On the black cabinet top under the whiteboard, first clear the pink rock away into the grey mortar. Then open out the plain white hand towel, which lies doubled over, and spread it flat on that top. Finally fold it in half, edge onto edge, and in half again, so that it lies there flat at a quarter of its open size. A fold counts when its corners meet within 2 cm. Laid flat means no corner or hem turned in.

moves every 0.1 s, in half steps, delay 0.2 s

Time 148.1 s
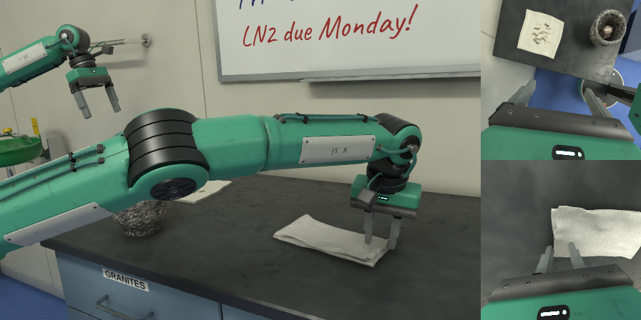C515 R558590420501598522412491546032e471529371 L399533525528595486455500411100e297514527

hold
hold
hold
R496492499499500497500
R496488499
R497486498498500496500
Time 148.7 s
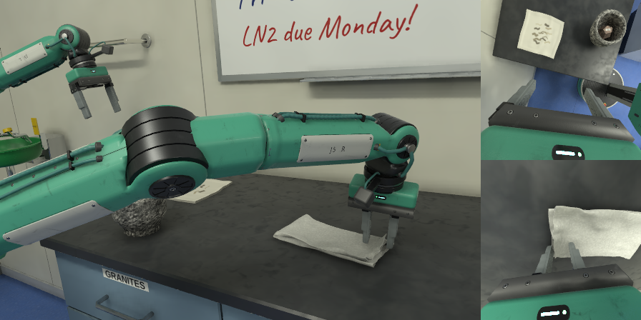C515 R557590420501598522412491546032e471528371 L399533525528595486455500411100e297514527

R497486498498500496491
R498490499498500496500
R499496497497500493483
R501498496497500493500
R501496496497500493500
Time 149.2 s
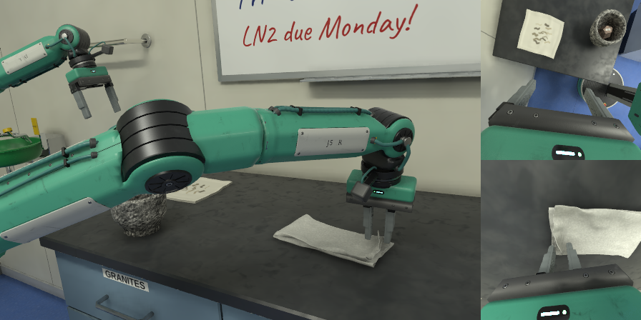C515 R557588420505598520411495546023e470526370 L399533525528595486455500411100e297514527

hold
hold
R497498501498500499500
R497498501498500499486
R496496499
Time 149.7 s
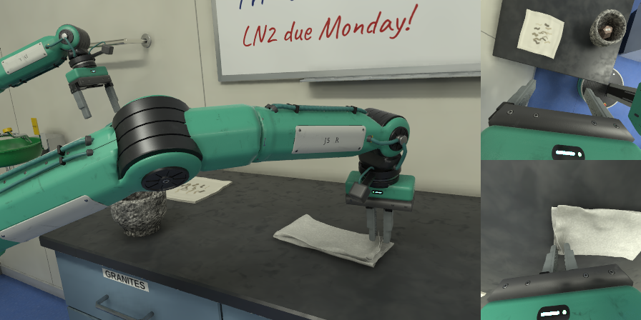C515 R558588420509598519411499546014e469525368 L399533525528595486455500411100e297514527

hold
hold
hold
hold
R499488504
R503484507
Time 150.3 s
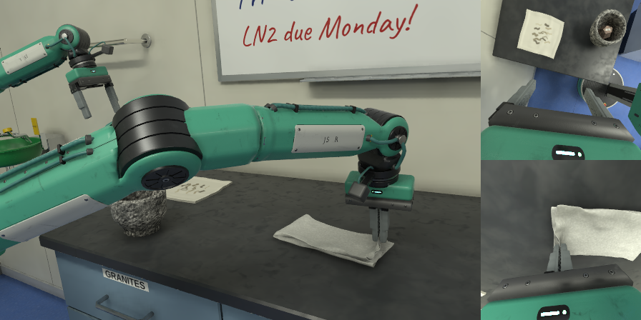C515 R558588420509598518411500546003e469524369 L399533525528595486455500411100e297514527

R504490508
R507502507
R508510503
R504514498
R499508494
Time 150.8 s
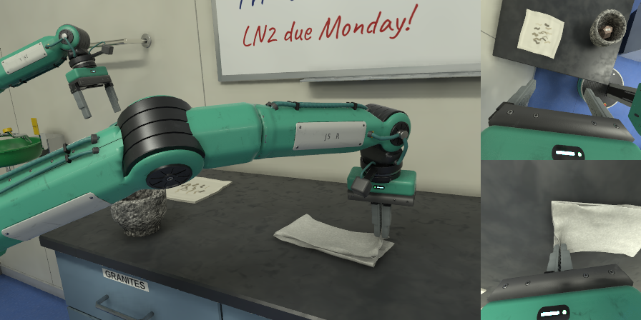C515 R560587422509598518411500546003e470526372 L399533525528595486455500411100e297514527

hold
hold
hold
hold
R502496497500500500514
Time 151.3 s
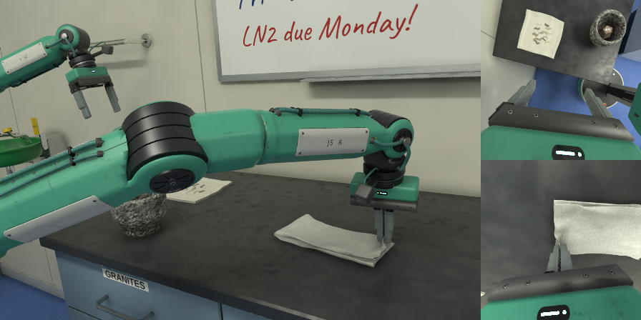C515 R560589421509598518411500546003e470527373 L399533525528595486455500411100e297514527

R509496494500500500530
R510496492
R507494493
R503482495
R499468497501500498514
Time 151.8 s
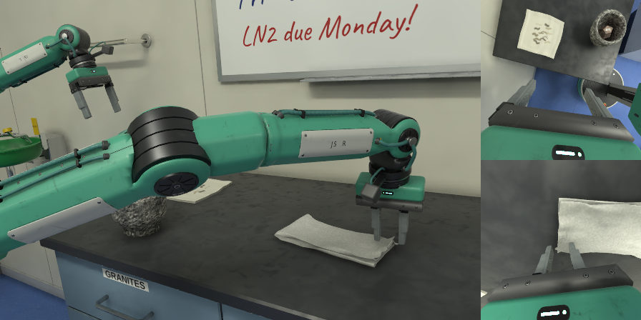C515 R563589420509598518411500546033e471529375 L399533525528595486455500411100e297514527

R488458499
R480454501500500500518
R476458503
R476468503
R483482500
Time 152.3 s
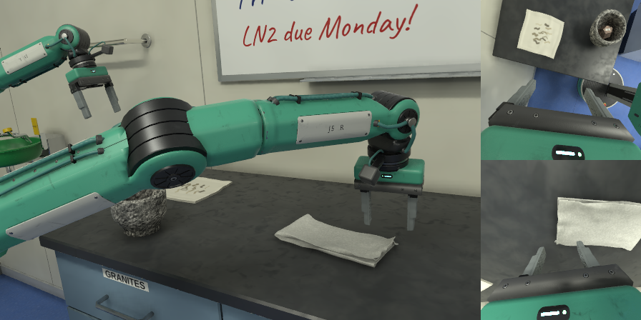C515 R561580420509598518411500546065e470526374 L399533525528595486455500411100e297514527

hold
hold
hold
R496496499
hold
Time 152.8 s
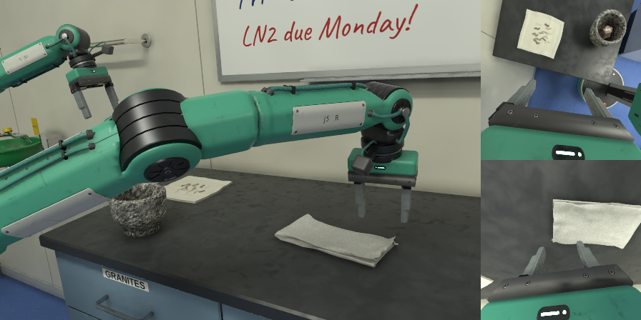C515 R559577420509598518411500546065e469523372 L399533525528595486455500411100e297514527

R498498499500500500473
R507512497
R514528497500500500460
R518536498501500498473
R517534497
R509526497
R501522498
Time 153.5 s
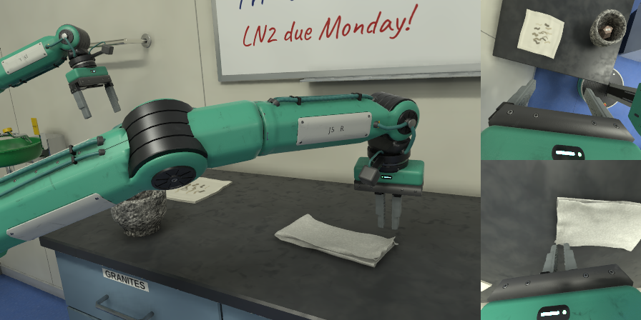C515 R562583420509598518411500546013e471527375 L399533525528595486455500411100e297514527

R496520499
R494516498
R496508499
Re502500516
hold
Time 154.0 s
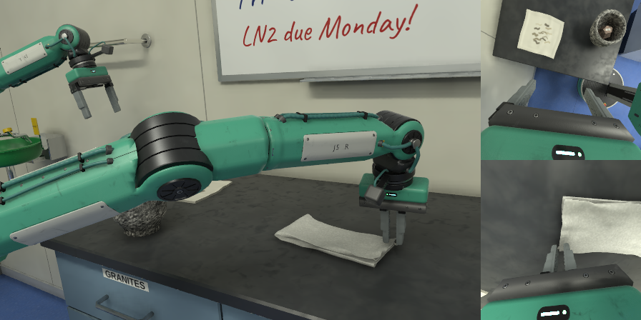C515 R564590420509598519411500546013e472531375 L399533525528595486455500411100e297514527

hold
hold
hold
hold
hold
hold
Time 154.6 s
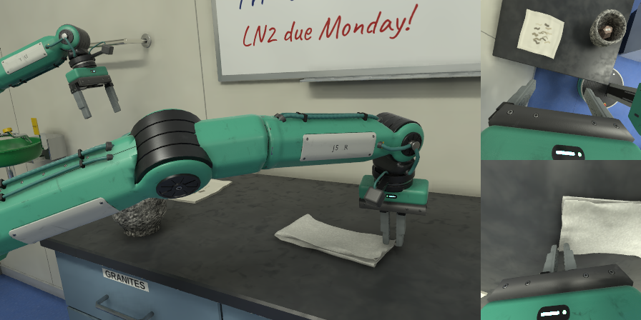C515 R564591420509598519411500546013e472530376 L399533525528595486455500411100e297514527

R497494498
R497482498
R494466498500500500526
R485452497
R479446495500500500540
R476448493500500500526
R476458493
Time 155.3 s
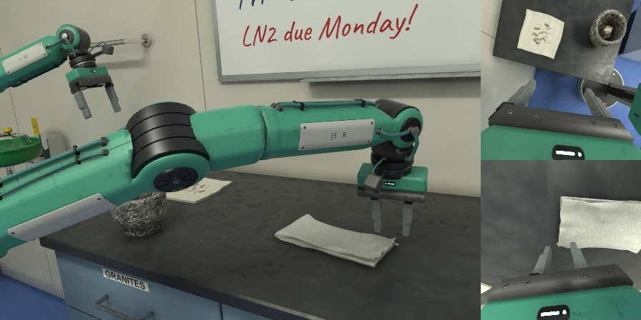C515 R563583420509598519411500546049e471528375 L399534525528595486455500411100e297514527

R485476494
hold
hold
hold
hold
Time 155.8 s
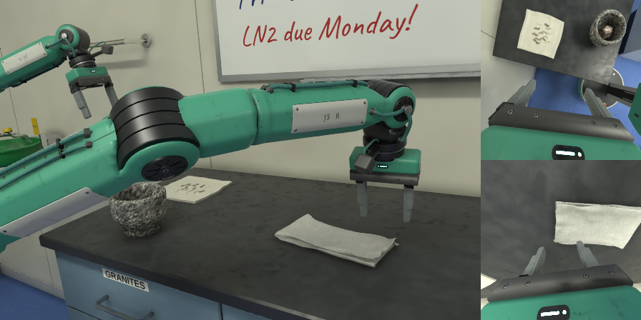C515 R559576418509598519411500546065e468522371 L399533525528595486455500411100e297514527

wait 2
R505514503500500500475
R514532507500500500460
R518542510500500500460
R516540508498500499477
R509530504
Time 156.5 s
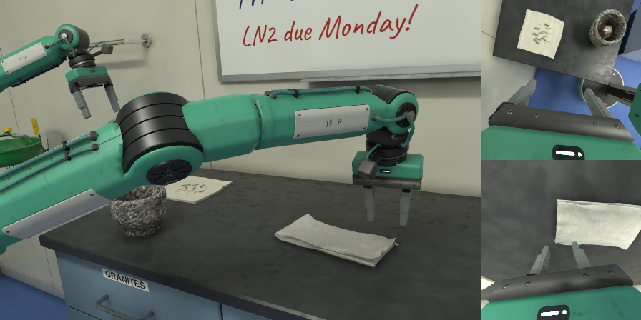C515 R561580419509598518411499546035e470525374 L399533525528595486455500411100e297514527

R502518501
R497514498
R494516498
R496518499
R496516499
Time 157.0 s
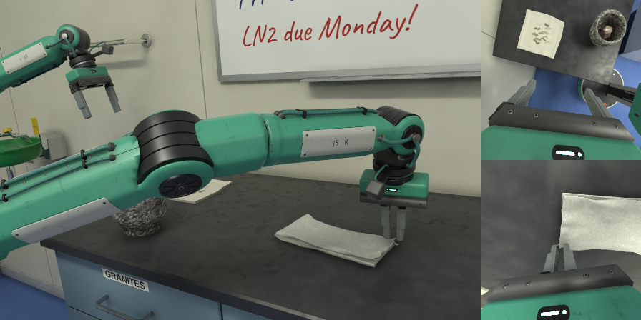C515 R564589421509598518411500546012e472531378 L399533525528595486455500411100e297514527

R496508499
hold
hold
hold
hold
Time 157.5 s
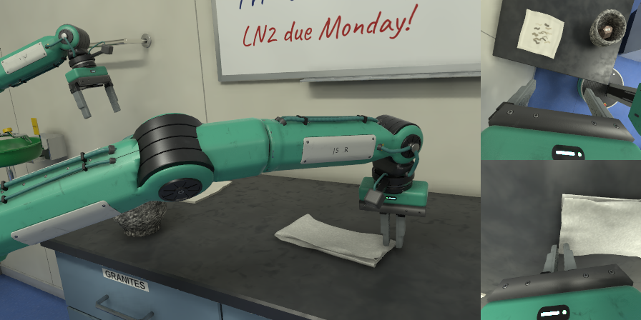C515 R564592421509598518411500546012e472532377 L399533525528595486455500411100e297514527

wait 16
R497486498
R497472498500500500504
R494462501
R489454502501500498531
R482442505
R475436505500500500527e489466502
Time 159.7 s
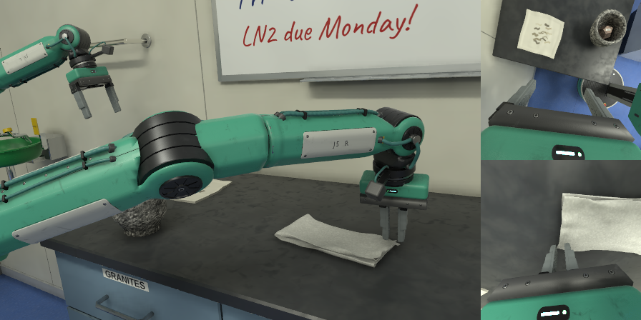C515 R564588421509598518411500546016e472531378 L399534525528595486455500411100e297514527

R475444505
R481456504
R490478500
R494492498
hold
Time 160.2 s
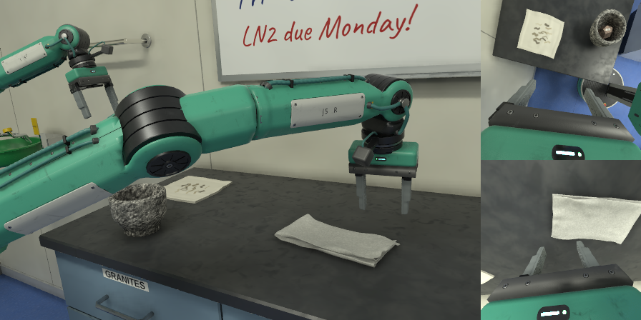C515 R560573422510598518411500546064e468522375 L399533525528595486455500411100e297514527

hold
hold
R491480489500500500506
R484462474499498502516
R475442462498494503500
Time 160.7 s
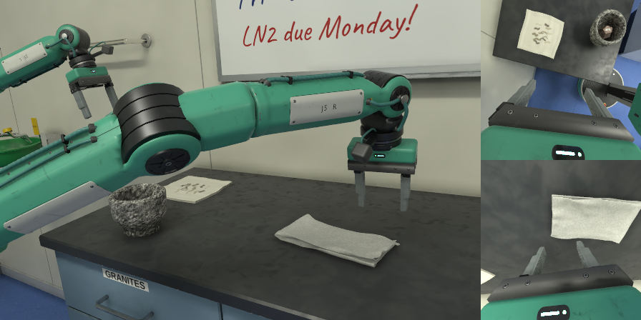C515 R559572422509598518411500546064e468521375 L399533525528595486455500411100e297514527

R471428454496494502510
R470422448496494502500
R468422447496492502510
R470422448494492501500e482470483
R472426452494494501505e483472493
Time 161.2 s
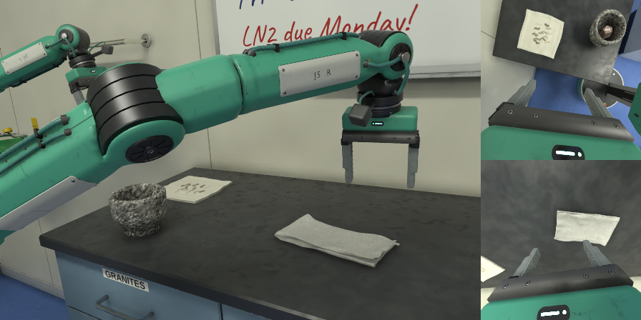C515 R553555410507599516409499541099e465515367 L399533525528595486455500411100e297514527

R475438462496496502500e487480498
R481458470497496501500
R490478486
R493492496
R496498499
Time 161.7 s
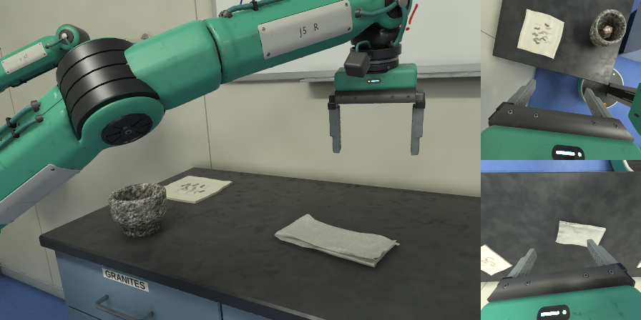C515 R548539399505599513407500537105e460508361 L399533525528595486455500411100e297514527

hold
hold
hold
hold
hold
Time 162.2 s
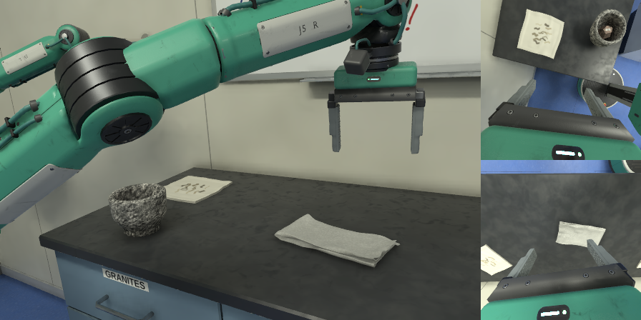C515 R548539399505599513407500537105e460507361 L399533525528595486455500411100e297514527

hold
hold
hold
hold
hold
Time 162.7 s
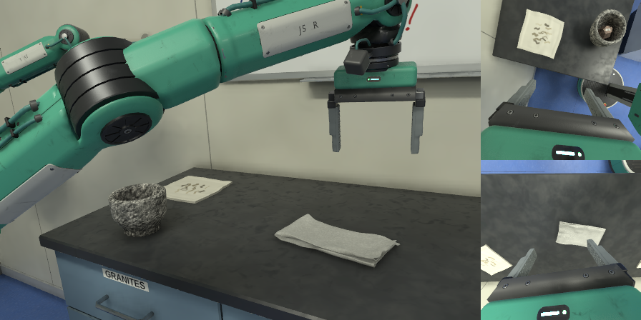C515 R548539399505599513407500537105e460507361 L399533525528595486455500411100e297514527

done
